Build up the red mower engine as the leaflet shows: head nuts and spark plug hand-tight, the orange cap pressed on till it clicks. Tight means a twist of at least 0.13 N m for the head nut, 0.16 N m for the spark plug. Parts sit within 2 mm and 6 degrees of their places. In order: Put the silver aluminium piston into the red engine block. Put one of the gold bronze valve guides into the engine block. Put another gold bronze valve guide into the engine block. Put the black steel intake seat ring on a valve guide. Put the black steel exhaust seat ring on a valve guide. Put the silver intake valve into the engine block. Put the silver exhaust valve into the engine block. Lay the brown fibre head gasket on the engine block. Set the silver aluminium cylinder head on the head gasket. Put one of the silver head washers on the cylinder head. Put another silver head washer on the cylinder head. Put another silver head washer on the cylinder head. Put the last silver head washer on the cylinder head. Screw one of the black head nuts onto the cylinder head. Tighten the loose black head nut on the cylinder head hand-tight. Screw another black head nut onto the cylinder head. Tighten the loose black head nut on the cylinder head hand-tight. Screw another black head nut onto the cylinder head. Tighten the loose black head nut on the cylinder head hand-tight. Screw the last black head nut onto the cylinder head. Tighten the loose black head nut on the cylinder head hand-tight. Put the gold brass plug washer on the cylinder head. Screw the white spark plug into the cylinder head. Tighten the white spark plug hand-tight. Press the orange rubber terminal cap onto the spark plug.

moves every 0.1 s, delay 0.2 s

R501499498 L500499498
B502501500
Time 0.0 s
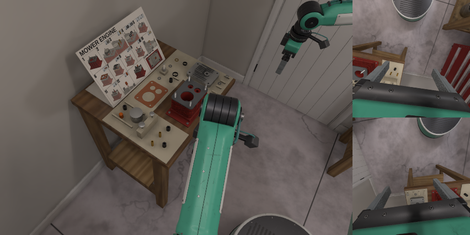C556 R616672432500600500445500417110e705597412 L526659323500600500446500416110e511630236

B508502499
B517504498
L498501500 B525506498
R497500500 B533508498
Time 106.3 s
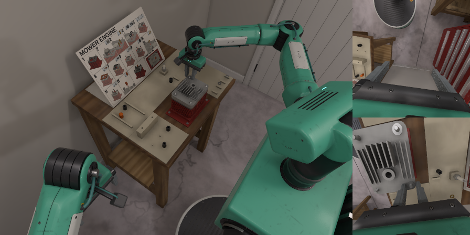C556 R525709446500600500419500559024e618653452 L455662292500600500442500418110e446637205

R501493499
R502487500
R510485505e508493499 Le499501501
R521489510500500500505
R532503516
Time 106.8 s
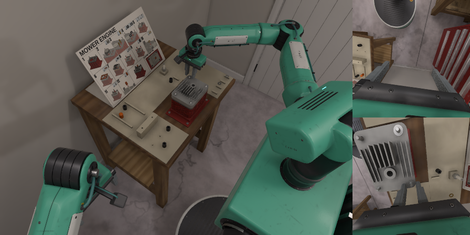C556 R525706446500600500419500559024e618652452 L455662292500600500442500418110e446637205

R541517521
R544524523500500500497
R543524522
R543524522
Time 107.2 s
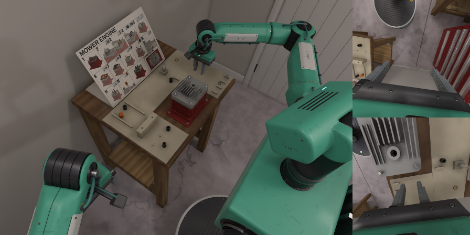C556 R538707453500600500419500559029e631653449 L455662292500600500442500418110e446637205

R544524522
R543523522
R542523522
R541523521
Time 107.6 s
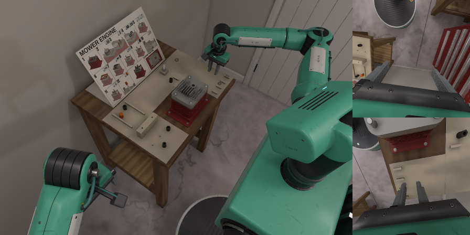C556 R554717463500600500419500558026e647655443 L455662292500600500442500418110e446637205

R539522520
R528519514
R515515507
R506509503
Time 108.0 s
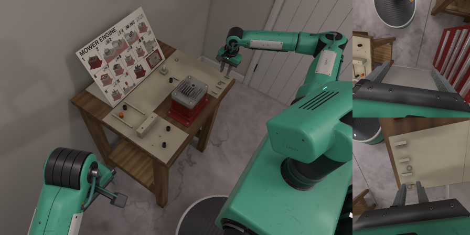C556 R575729474500600499419500558026e658654438 L455662292500600500442500418110e446637205

hold
hold
hold
hold
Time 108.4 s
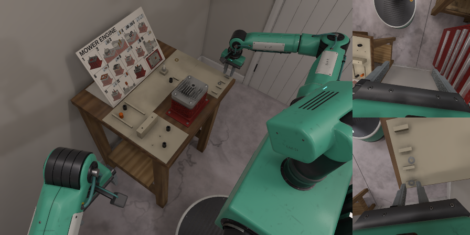C556 R579734476500600500419500558026e660654437 L455662292500600499442500418110e446637205

hold
R501505500
R501511500
R500511500
R500507499
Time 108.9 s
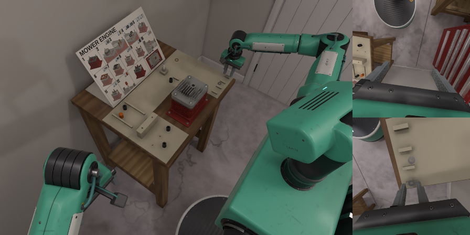C556 R579735476500600500419500559026e660655437 L455662292500600499442500418110e446637205

R500503499
hold
R500501499
R500501499500500500474
